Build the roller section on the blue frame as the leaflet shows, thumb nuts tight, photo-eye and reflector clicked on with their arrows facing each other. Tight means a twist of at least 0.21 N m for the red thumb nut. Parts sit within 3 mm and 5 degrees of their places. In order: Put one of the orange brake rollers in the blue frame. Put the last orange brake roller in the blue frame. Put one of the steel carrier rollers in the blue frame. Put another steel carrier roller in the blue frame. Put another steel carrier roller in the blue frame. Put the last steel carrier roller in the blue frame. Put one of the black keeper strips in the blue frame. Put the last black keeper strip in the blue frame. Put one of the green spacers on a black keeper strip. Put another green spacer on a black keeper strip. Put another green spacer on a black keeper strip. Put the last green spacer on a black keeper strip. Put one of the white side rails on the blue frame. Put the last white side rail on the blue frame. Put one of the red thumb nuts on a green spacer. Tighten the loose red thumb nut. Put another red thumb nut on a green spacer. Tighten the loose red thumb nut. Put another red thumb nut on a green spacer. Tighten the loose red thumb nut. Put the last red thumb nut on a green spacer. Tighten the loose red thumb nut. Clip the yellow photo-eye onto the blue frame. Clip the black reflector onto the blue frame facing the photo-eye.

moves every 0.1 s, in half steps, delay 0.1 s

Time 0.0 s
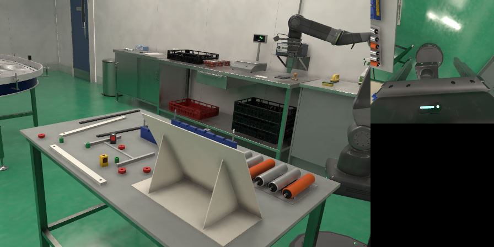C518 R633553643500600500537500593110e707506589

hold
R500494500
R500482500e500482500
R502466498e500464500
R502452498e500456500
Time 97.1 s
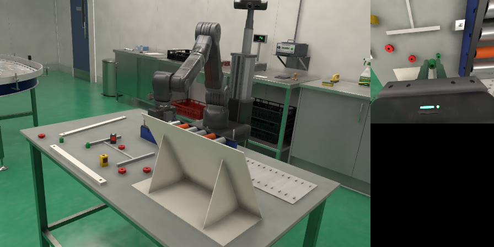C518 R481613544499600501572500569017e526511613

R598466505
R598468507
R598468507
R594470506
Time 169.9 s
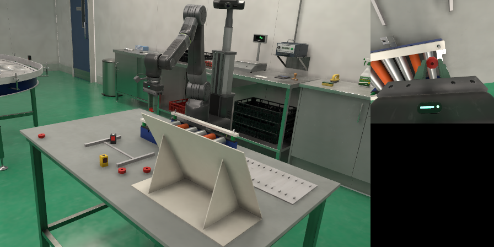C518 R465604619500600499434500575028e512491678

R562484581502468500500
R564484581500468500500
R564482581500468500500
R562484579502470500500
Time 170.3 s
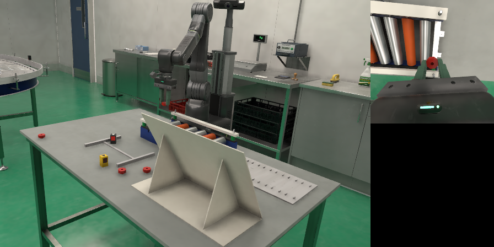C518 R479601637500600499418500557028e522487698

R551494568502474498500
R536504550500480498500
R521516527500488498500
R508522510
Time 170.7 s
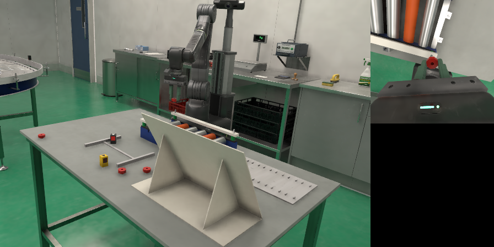C518 R490600651500600499408500540028e529488717

R500516500502500500500
hold
hold
hold
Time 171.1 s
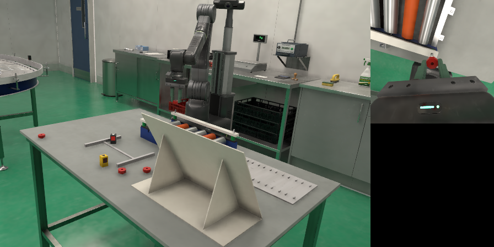C518 R491603653500600500407500538028e528488716

hold
hold
R500500498
R500500496
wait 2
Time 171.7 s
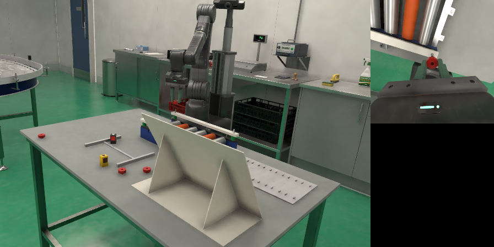C518 R491603652500600500408500538028e528488716

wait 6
R500518502
R500534502
R500536502500498500500
R500528500
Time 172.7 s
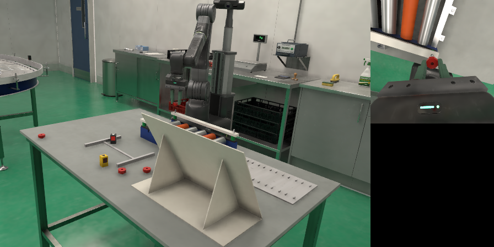C518 R491606652500600500408500538028e527487712

R500522500
R500520500
R498520500
R500520502
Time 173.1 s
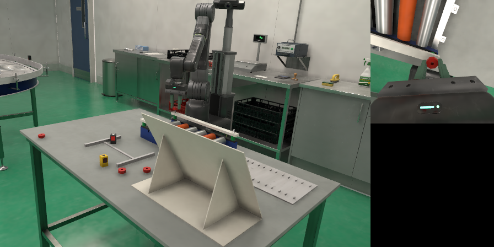C518 R491612652500600500407500537028e525487707

R500512502
hold
hold
R498506500500544500500
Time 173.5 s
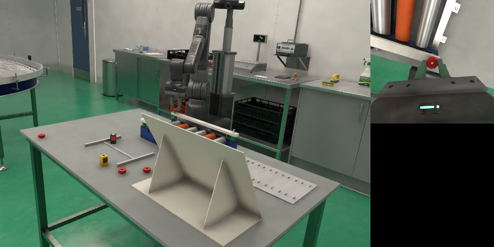C518 R492614652500600500407500537028e525487705

R498506500500590500500
R498506500500606500500
R498506500500606500500
R498504500500606500500
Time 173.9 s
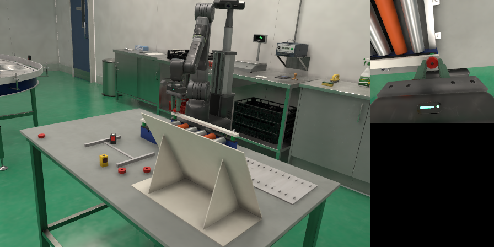C518 R492614652500600500438500579028e525487705

R498504500500608500500
R498504502500608500500
R498504502500606500500
R498504502502606500500
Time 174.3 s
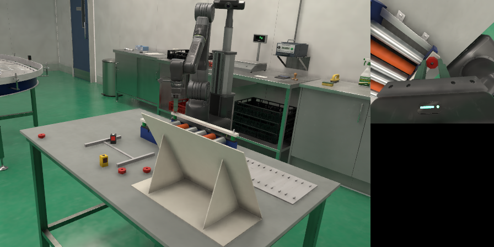C518 R492614652500600500514500599028e525487705

R498504502502608500500
R498504502500608500500
R498504502502606500500
R498504502502606500500
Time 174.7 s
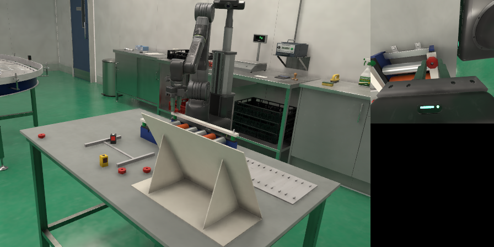C518 R492614652500600500581500559028e525487705

R498504504500600500500
R498504504500564500500
hold
hold
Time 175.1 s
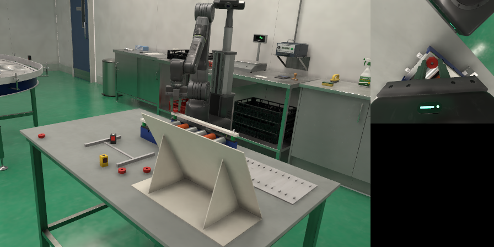C518 R491614652500600500600500497028e525487705

hold
R498500500
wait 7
R500500500500500500515
R500500500500500500509
hold
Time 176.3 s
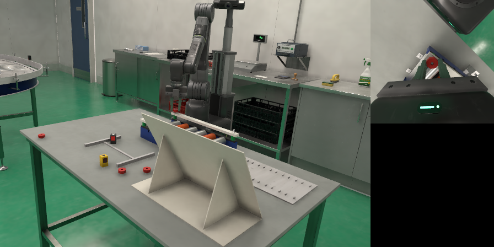C518 R491614652500600500600500496028e525487704

hold
R500500500500490500500
R500504502500448500500
R500508502500408500500
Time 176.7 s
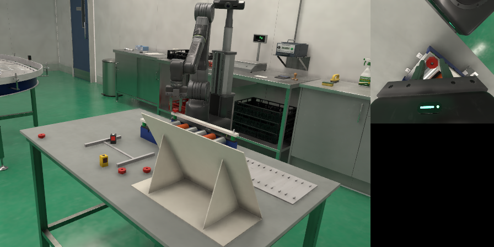C518 R491614652500600500600500504037e525487704

R500506502500392500500
R500502502500388500500
R500500500500386500500
R500500500500386500500
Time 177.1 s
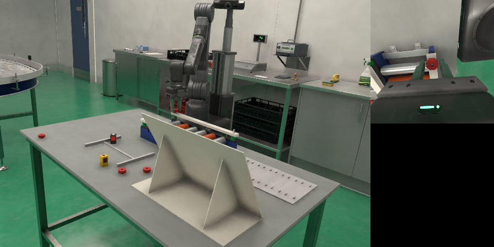C518 R492615652500600500565500576037e524487704

R498500500500388500500
R498500500500388500500
R500500500500386500500
R500500500500386500500
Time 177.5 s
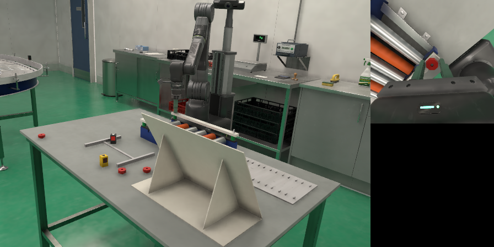C518 R491615652500600500486500599037e524487703

R500500500500388500500
R500500500500388500500
R500500500500388500500
R500500500500388500500
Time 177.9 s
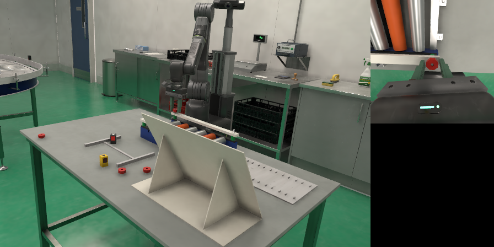C518 R491616652500600500416500554037e524487703

R500500500500386500500
R500500500500386500500
R500498500500388500500
R498498502500388500500
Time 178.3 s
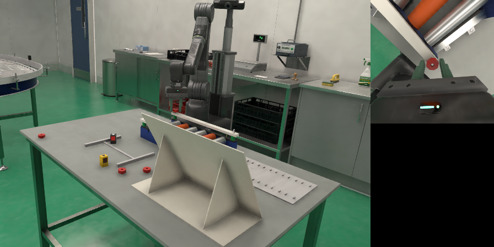C518 R492616652500600500404500471037e524487703

R498500502500386500500
R500500500500386500500
R500500500500388500500
R500500500500398500485
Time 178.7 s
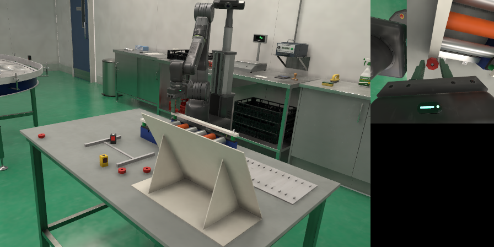C518 R491615652500600500459500409037e524487703

R500500500500440500500
R500500500498480500500
hold
hold
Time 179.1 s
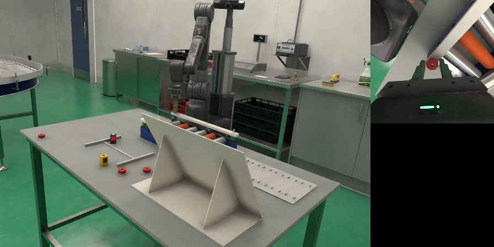C518 R491615652500600500496500400029e524487703

hold
R500500502500512500500
R500500502502552500500
R500500502502592500500
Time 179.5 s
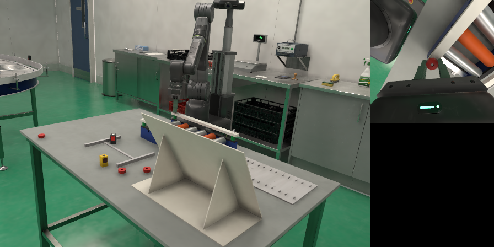C518 R491615652500600500487500401028e524487703

R500500502500610500500
R500500502502614500500
R500500502502614498500
R500500502500614500500
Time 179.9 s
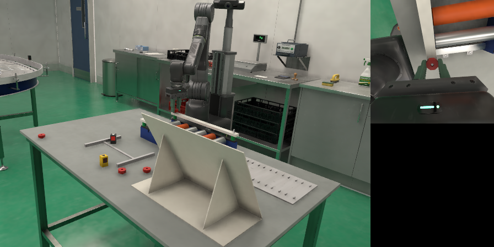C518 R491616652500600500418500442028e524487703

R500500502502612500500
R500500502502612498500
R500500502500614500500
R500500502502614500500
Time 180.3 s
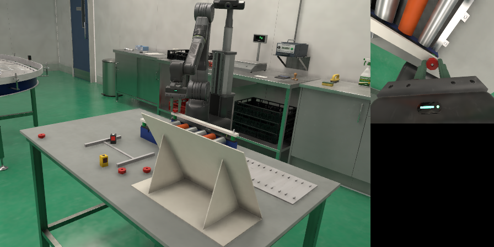C518 R491616652500600500403500524028e524487703

R500498502502612498500
R500498502500612500500
R500498502500614500500
R500498502500614498500
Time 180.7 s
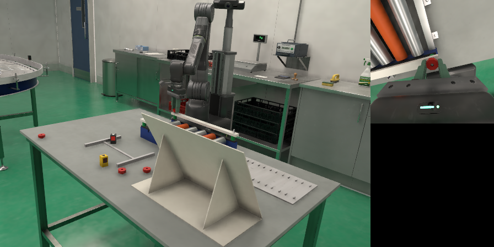C518 R491616652500600500454500589028e524487703

R500498502500614500500
R500498502500612500500
R500498502500612498500
R500498502500614500500
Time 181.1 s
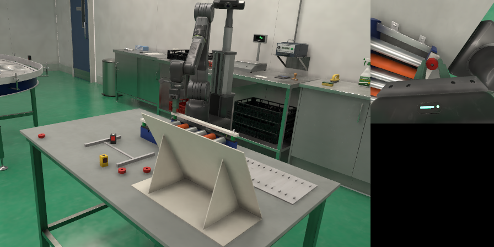C518 R491616652500600500537500593028e524487703

R500498502500614500500
R500498502500612498500
R500498502502612500500
R500498502502602500500
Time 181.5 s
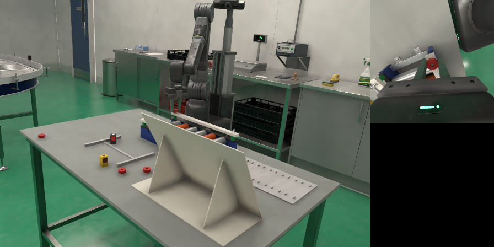C518 R491616652500600500595500533028e524487703

R500498502500562500500
hold
hold
R500498502500500500514
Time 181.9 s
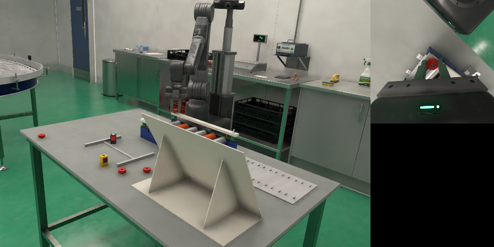C518 R491616652500600500600500495028e524487703

R500498502500500498509
hold
hold
hold
hold
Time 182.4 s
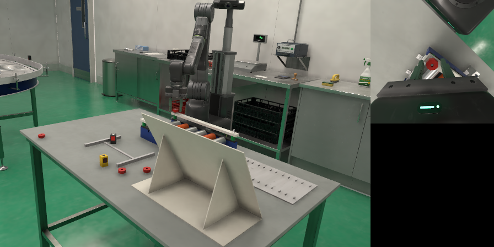C518 R492615653501600500600499495039e524487703

hold
R500500500500470500500
R500500500500424500500
R500500500500396500500
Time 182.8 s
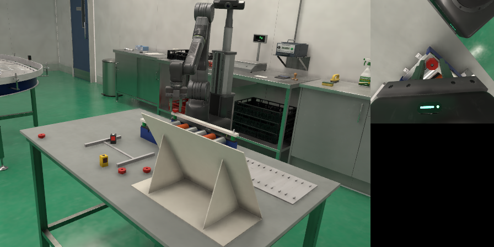C518 R492616653501600500599499512037e524487703

R500500500500388500500
R500500500498386500500
R500500500498386500500
R498498500500388500500
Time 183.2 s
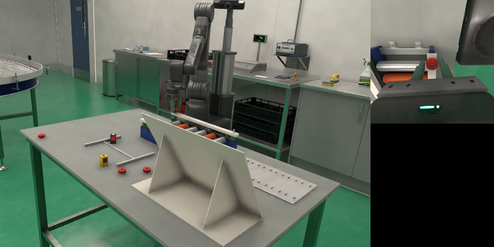C518 R492616652501600500557500582037e524487703

R498498500500388500500
R500500500500388500500
R500500500500388500500
R500500500500386500500
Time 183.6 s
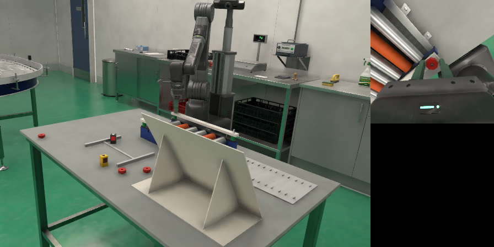C518 R491615652500600500475500597037e524487703

R500500500500386500500
R500500500500388500500
R500500500500388498500
R500500500500388498500
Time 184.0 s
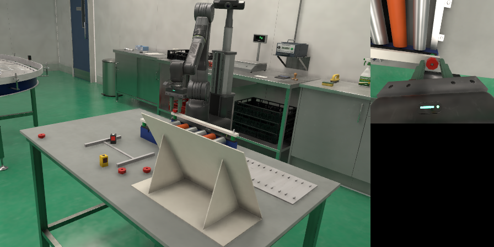C518 R491615652500600500416500554037e524487703

R500500500500386500500
R500500500498386500500
R500500500498388500500
R498498500500388500500
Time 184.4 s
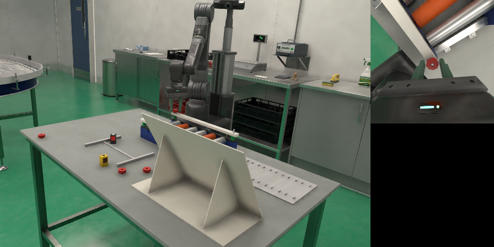C518 R492616652501600500408501462037e524487703

R498498500500386500500
R500500500498386500500
R500500502498388500485
R500500502500418500500
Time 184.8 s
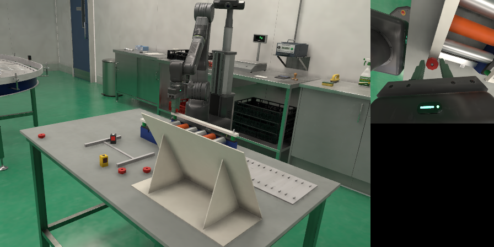C518 R491615652501600500469500405037e524487703

R500500500500464500500
R500500500500492500500
hold
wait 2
R500500502500530500500
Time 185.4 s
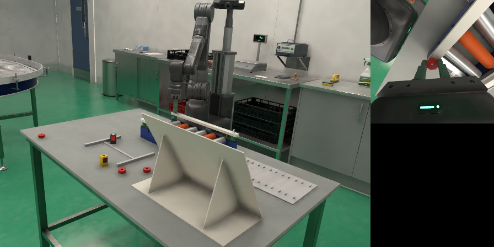C518 R491615652501600500495500400028e524487703

R500500502500576500500
R500500502500604500500
R500500502502612500500
R500500502502614500500
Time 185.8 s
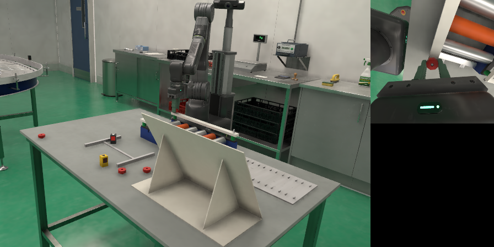C518 R491615652501600500450500413028e524487703

R500500502502614500500
R500500502502612500500
R500500502502612500500
R500500502502614500500
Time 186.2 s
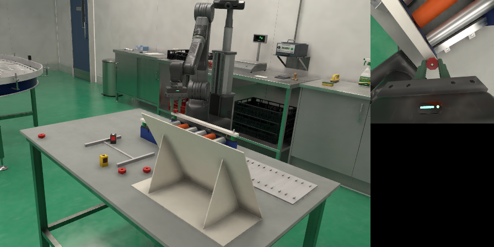C518 R491616652500600499402500481028e524487703

R500500502502614500500
R500500502502612500500
R500498502502612498500
R500498502502612498500
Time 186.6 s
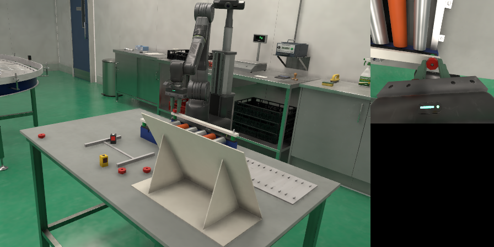C518 R491616652500600499421500562028e524487703

R500498502502614500500
R500498502502614500500
R500498502502612500500
R500498502502612500500
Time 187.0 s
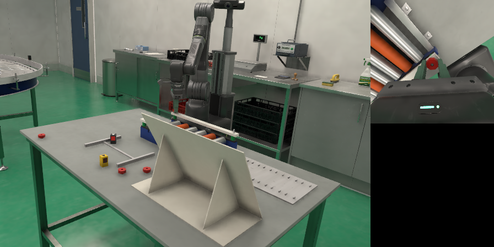C518 R491616652500600500495500600028e524487703

R500498502502614498500
R500498502502614498500
R500498502502612500500
R500498502502612500500
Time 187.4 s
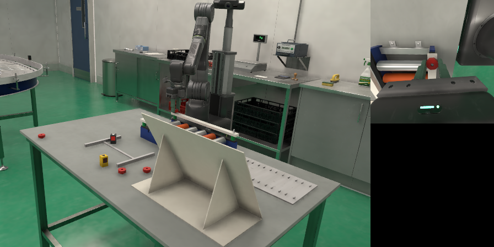C518 R491616652500600500572500569028e524487703

R500498502502612500500
R500498502502584500500
R500498502500538500500
hold
